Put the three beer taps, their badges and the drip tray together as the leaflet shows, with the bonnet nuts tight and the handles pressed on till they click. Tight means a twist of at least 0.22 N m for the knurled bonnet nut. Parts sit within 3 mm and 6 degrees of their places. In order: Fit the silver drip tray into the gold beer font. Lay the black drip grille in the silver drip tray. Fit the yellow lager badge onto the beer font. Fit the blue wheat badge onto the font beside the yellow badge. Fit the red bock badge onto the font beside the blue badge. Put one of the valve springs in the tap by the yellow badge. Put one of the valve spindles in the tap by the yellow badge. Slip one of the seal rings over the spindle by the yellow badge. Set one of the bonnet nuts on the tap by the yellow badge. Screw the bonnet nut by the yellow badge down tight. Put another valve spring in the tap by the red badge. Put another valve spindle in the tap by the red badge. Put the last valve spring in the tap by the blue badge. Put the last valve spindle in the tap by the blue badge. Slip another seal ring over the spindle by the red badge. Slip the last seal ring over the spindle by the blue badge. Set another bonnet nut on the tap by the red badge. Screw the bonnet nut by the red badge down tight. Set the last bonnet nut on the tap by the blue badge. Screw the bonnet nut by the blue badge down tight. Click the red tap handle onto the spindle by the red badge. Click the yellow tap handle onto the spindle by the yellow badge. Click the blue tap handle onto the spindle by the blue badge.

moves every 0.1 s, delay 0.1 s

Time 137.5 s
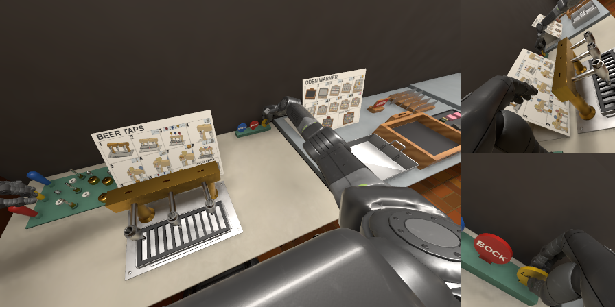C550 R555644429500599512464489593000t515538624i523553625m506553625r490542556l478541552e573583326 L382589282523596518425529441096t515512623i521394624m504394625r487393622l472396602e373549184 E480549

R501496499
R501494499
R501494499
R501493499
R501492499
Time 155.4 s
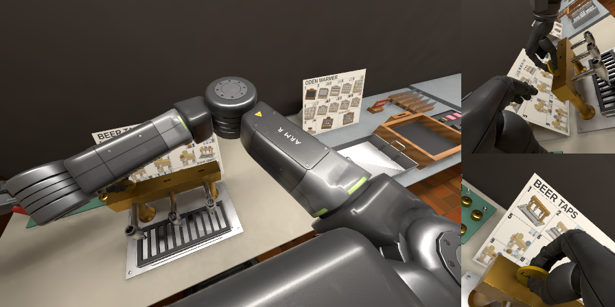C550 R426600303502600508465493593000t515537624i524552625m506553625r490543556l478542551e504545319 L382589283523596518425529441096t515512623i521394624m504394625r487393622l472396602e373550185 E480549

R501499501500500500500t501510497i498495498m500495498
R501500501t500505499i499498499m500498499
R501502501t500500499i500501500m500500499
Rt500499500m500501500
Rt500498500i500501500m500502500
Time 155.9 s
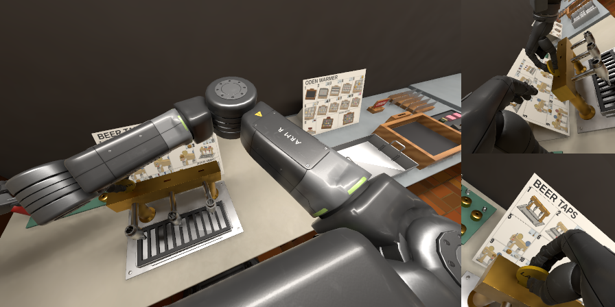C550 R426600303502600509465493593002t515536624i524553625m506553625r490543556l478542551e504545318 L382589283523596518425529441096t515512623i521394624m504394625r487393622l472396602e373550184 E480549

Rt500498500i500502500m500502500
Rt500496500i500504500m500504500
Rt500491500i500512500m500511500r500498504l500498504
Ri500512500m500511500l500499503
Rt500495500m500508500r500498507l501498505
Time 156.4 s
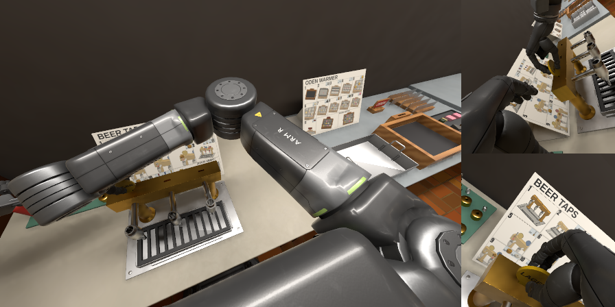C550 R426601303502600509465493593017t515529624i524562625m506562625r490542558l478541553e504546318 L382589283523596518425529441096t515512623i521394624m504394625r487393622l472396602e373550184 E480549

Rr500500504l500500503
Rr500500504l500500503
Rr500500502l500500502
Rr500500502
Rr500499502l501499502
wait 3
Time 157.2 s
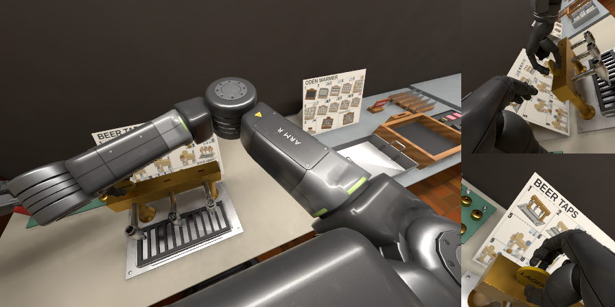C550 R426601303502600509465493593026t515526624i524567625m506567625r490540566l479539559e504546318 L382589283523596518425529441096t515512623i521394624m504394625r487393622l472396602e373550184 E480549

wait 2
R508493502
R515486505499500500500
R524479509498499499500
R530478511
R536482514e531485517
R540487516499499500500e537477516
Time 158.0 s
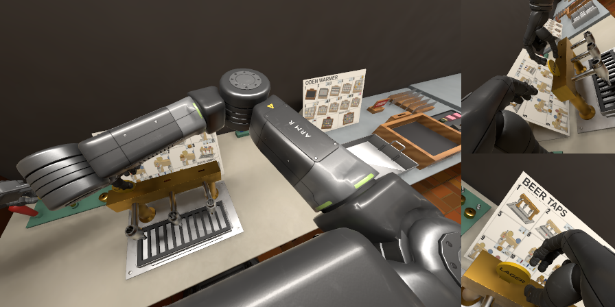C550 R434594306503600507464495593026t515526624i524567625m506567625r490540566l479539559e512543323 L382589283523596518425530441096t515512623i521394624m504394625r487393622l472396602e373550184 E480549

R544489517
R546491518e544487515
R547494519
R549494520
R549494520499501499500
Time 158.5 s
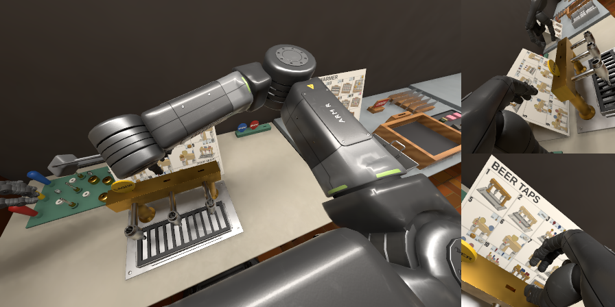C550 R455589314502600506463495593026t515526624i524567625m506567625r490540566l479539559e533535331 L382589282523596518425529441096t515512623i521394624m504394625r487393622l472396602e373550184 E480549

R549497521e552499506
R546499522
R543500522
R544503524
R544503527
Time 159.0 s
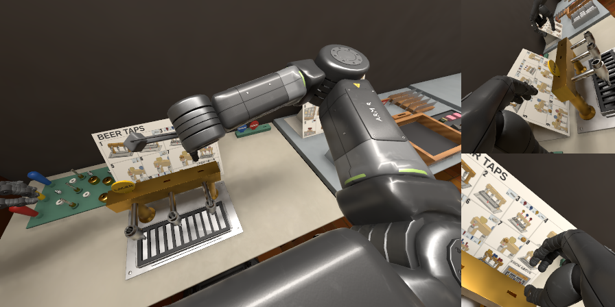C550 R478589324503600505464496593026t515526624i524567625m506567625r490540566l479539559e559537334 L382589282523596518425529441096t515512623i521394624m504394625r487393622l472396602e373550184 E480549

R544504530
R544505533
R543506534
R541506535
R537506536
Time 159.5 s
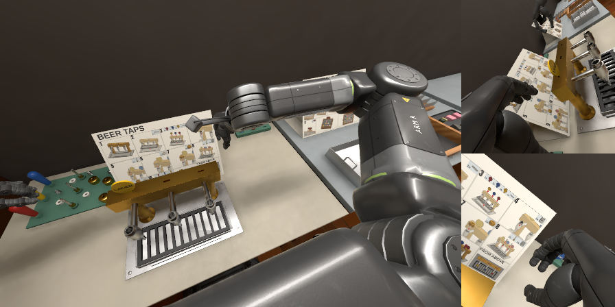C550 R499591339503600505464496593026t515526624i524567625m506567625r490540566l479539559e587543327 L382589282523596518425530441096t515512623i521394624m504394625r487393622l472396602e373550184 E480549

R533507537
R527509537
R523511538
R518513538
R515514539
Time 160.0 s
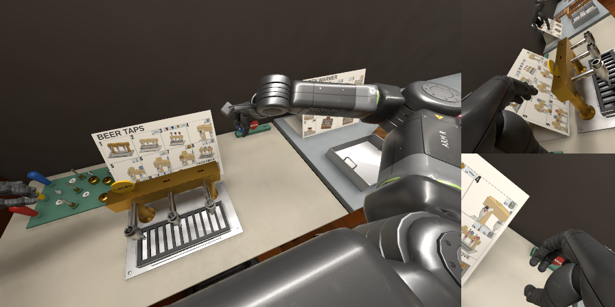C550 R514595356503600505464497593026t515526624i524567625m506567625r490540566l479539559e602548319 L382589282523596518425529441096t515512623i521394624m504394625r487393622l472396602e372550184 E480549

R512517541e501504500
R511519545
R509521546
R509523547
R507525547
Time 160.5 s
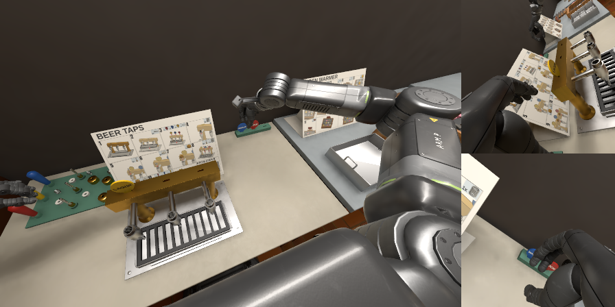C550 R520603377503600505464497593026t515526624i524567625m506567625r490540566l479539559e602550319 L382589282523596518425529441096t515512623i521394624m504394625r487393622l472396602e373550184 E480549

R504525547
R501527544
R498529542e474510514
R497530540
R495529538
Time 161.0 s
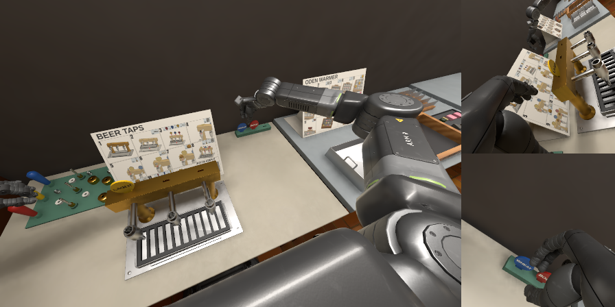C550 R522617399503600504464497593026t515526624i524567625m506567625r490540566l479539559e592556325 L382589282523596518425529441096t515512623i521394624m504394625r487393622l472396602e373550184 E480549

R496530533
R496528528
R497522521
R497515514
R499507507
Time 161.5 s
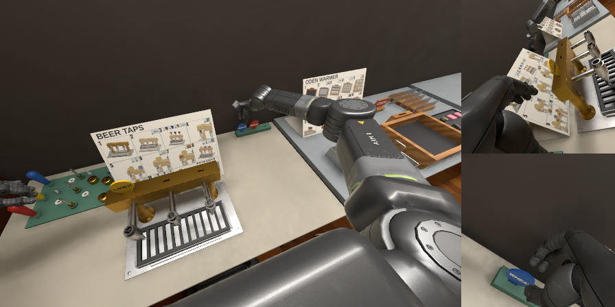C550 R521631415504600505464497593026t515526624i524567625m506567625r490540566l479539559e578563330 L382589282523596518425529441096t515512623i521394624m504394625r487393622l472396602e373550184 E480549

hold
R501499500
hold
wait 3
R500499499
hold
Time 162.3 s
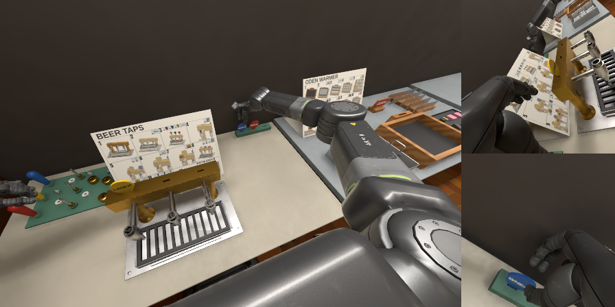C550 R520633417503600505464496593026t515526624i524567625m506567625r490540566l479539559e575565331 L382589282523596518425529441096t515512623i521394624m504394625r487393622l472396602e373550184 E480549

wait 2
R501500499
R501502499
R502504499
R502505500
R502505500
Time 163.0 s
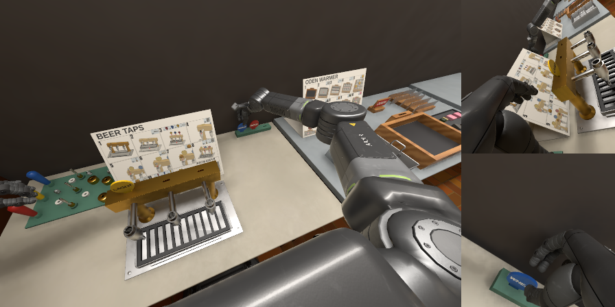C550 R520634417503600505464496593026t515526624i524567625m506567625r490540566l479539559e575565331 L382589282523596518425529441096t515512623i521394624m504394625r487393622l472396602e373550184 E480549

R501505499
R501506499
R500506499
R500506499
R500505499
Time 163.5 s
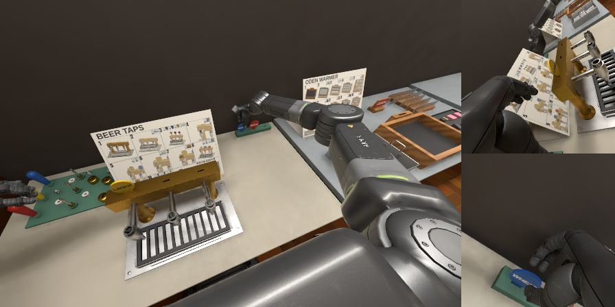C550 R520637417503600505464496593026t515526624i524567625m506567625r490540566l479539559e575567331 L382589282523596518425529441096t515512623i521394624m504394625r487393622l472396602e373550184 E480549

R501506499
R502505500
R502505500501499500500
R501505500
R501506499
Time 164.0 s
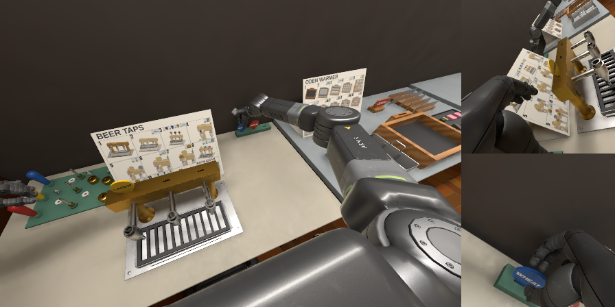C550 R520640417503600506464496593026t515526624i524567625m506567625r490540566l479539559e574568331 L382589282523596518425529441096t515512623i521394624m504394625r487393622l472396602e373550184 E480549

R501506499
R501504500e497499500
R501502500
R501500500
hold
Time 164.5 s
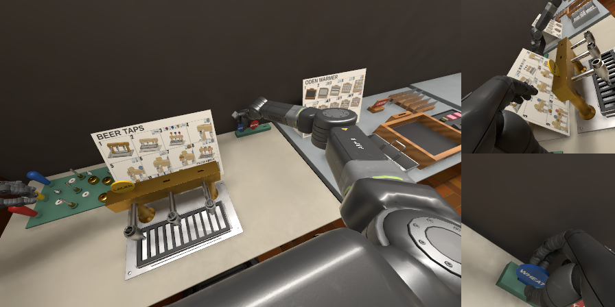C550 R520643417503600506463495593026t515526624i524567625m506567625r490540566l479539559e573569331 L382589282523596518425529441096t515512623i521394624m504394625r487393622l472396602e373550184 E480549

hold
hold
Rt500505500i499495500m500495500
hold
Ri500495500m500495500
Rt500504500i500495500m500495500
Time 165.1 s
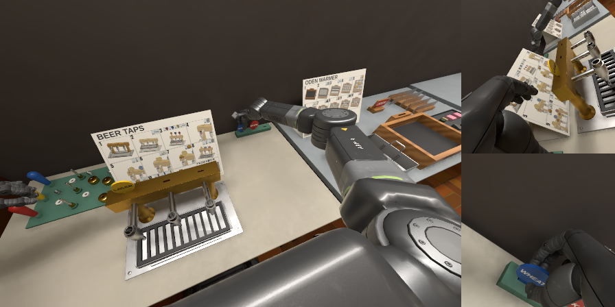C550 R520643417503600506463496593018t515530624i523563625m506563625r490540566l479539559e573570331 L382589282523596518425529441096t515512623i521394624m504394625r487393622l472396602e373550184 E480549

Ri500495500m500495500
Rt500504500i500495500m500495500
Rt500504500i500495500m500495500
Rt500504500i500495500m500495500
Rt500504500i500494500m500495500
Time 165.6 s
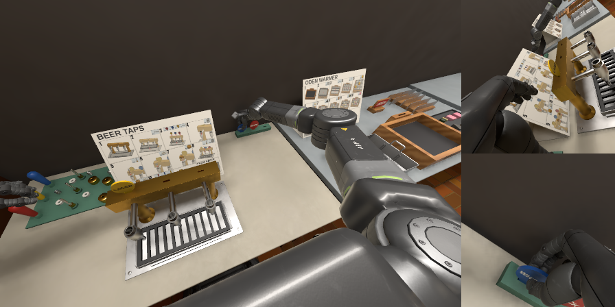C550 R520643417503600506463496593005t515535624i524556626m506555625r490540566l479539559e573570331 L382589282523596518425529441096t515512623i521394624m504394625r487393622l472396602e373550184 E480549

Rm500496500
Rt500506498i499497498m500498498
Rt501513495i498495497m500495496r500500497l500500498
Rt502518493i498493496m499493495
Rt502516494r500500497l501500497
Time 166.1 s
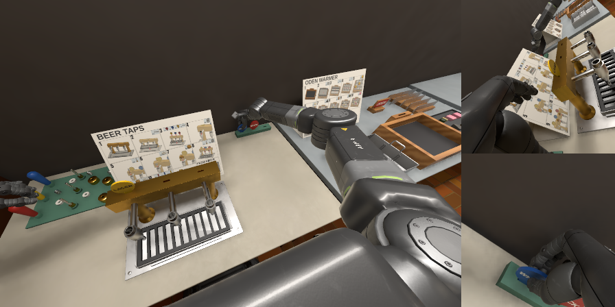C550 R520643417503600506463496593001t515538624i524553625m507553625r490540564l479539558e573570331 L382589282523596518425529441096t515512623i521394624m504394625r487393622l472396602e373550184 E480549

Rt502516494i498491497m499492496r500500497
Rl501501498
Rr500500497l500500498
hold
Rr500501497l500500498
hold
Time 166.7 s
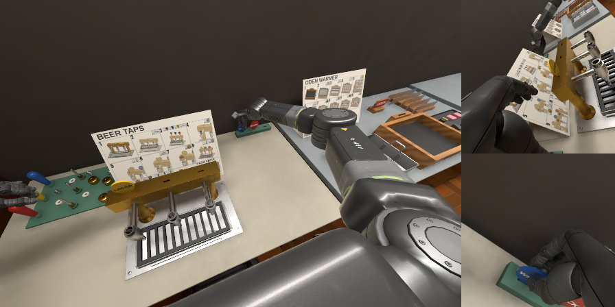C550 R520643417503600506463496593000t515538624i524553626m506553625r490540559l479539554e573570331 L382589282523596518425529441096t515512623i521394624m504394625r487393622l472396602e373550184 E480549

hold
Rr500501498l500501498
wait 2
Rr499501499l500501499
R501497500
R502495500
R502493500
R502493499
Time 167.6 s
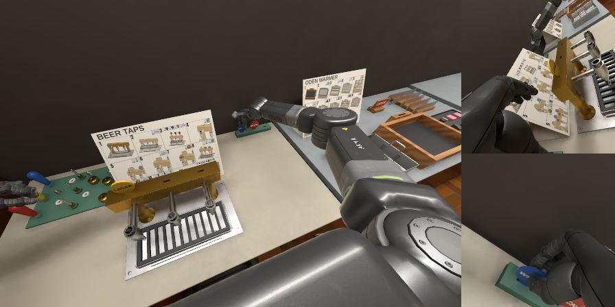C550 R520642417503600506463496593000t515538624i524553626m506553625r490542556l478542551e573569331 L382589282523596518425529441096t515512623i521394624m504394625r487393622l472396602e373550184 E480549

R501492499
R501492499
R501492499
R501493499
R501493500
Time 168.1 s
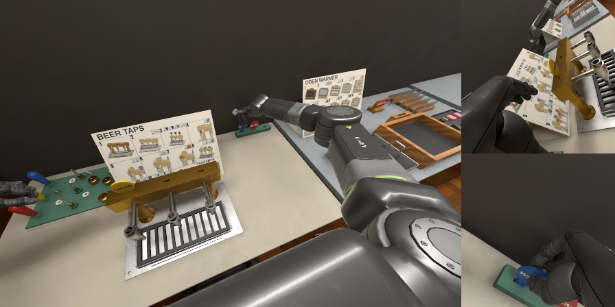C550 R520639416503600506463495593000t515538624i524553626m506553625r490542556l478542551e575568331 L382589282523596518425529441096t515512623i521394624m504394625r487393622l472396602e373550184 E480549

R501493500
R501493499
R501493498
R501493498
R502493498
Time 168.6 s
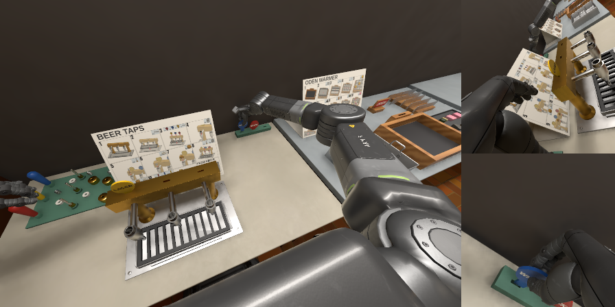C550 R520636416503600506463495593000t515538624i524553626m506553625r490542556l478542551e576566331 L382589282523596518425529441096t515512623i521394624m504394625r487393622l472396602e373550184 E480549

R502493498
R502493497
R501494497
R502495498
hold
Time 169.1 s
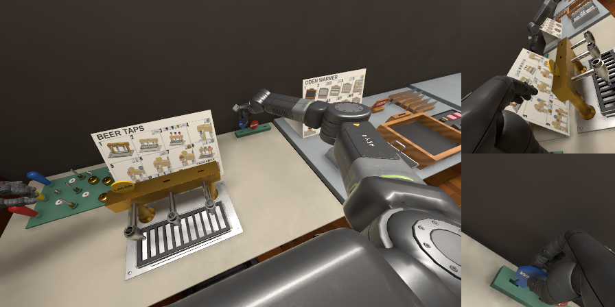C550 R521633415503600506463496593000t515538624i524553626m506553625r490542556l478542551e578565330 L382589282523596518425529441096t515512623i521394624m504394625r487393622l472396602e373550184 E480549

R501498499i498491496m500493497r500501500
hold
hold
hold
R503493494
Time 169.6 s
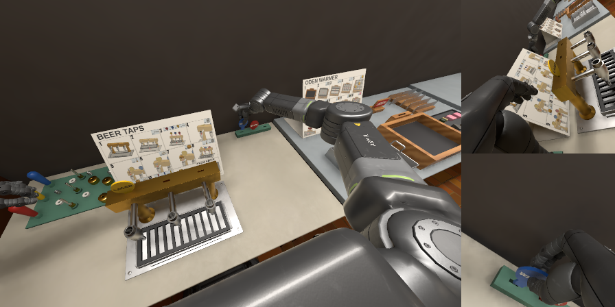C550 R521633415503600506463496593000t515538624i524552625m507553625r490543556l478542551e578565330 L382589282523596518425529441096t515512623i521394624m504394625r487393622l472396602e373550184 E480549

R504487486
R505478478
R504474472499500501500e526484492
R504470467499501501500
R504469463
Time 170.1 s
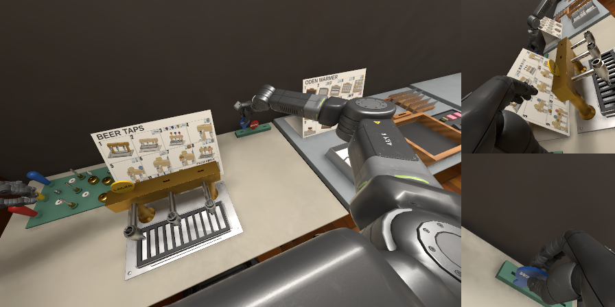C550 R522624406503600506464495593000t515538624i524552625m507553625r490543556l478542551e586560328 L382589282523596518425529441096t515512623i521394624m504394625r487393622l472396602e373549184 E480549

R504468461
R502467459
R499468457499501499500
R496468455e517485489
R494469454499501499500
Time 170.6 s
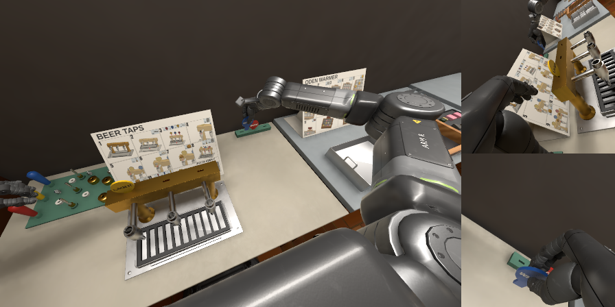C550 R522609386503600506465495594000t515538624i524552625m507553625r490543556l478542551e599554321 L382589282523596518425529441096t515512623i521394624m504394625r487393622l472396602e372550184 E480549

R493470454
R490472455499501499500
R489475455
R486478457499501499500
R484482459
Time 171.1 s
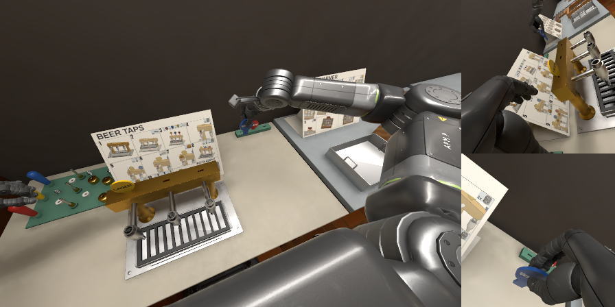C550 R518595364504600506467496594000t515538624i524552625m507553625r490543556l478542551e603548318 L382589282523596518425529441096t515512623i521394624m504394625r487393622l472396602e373550184 E480549

R482485461e487488509
R480488463t503516494i498492497m498492496
R476491463
R472493463
R467494463
